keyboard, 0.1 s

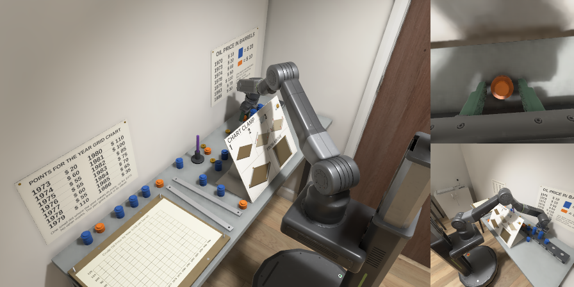R 168 1004 1495, -21 97 15, 59 0 80, 50. Base. Camera 1011, 0 62 78, 100 -1 0

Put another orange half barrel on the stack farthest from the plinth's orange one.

> x40
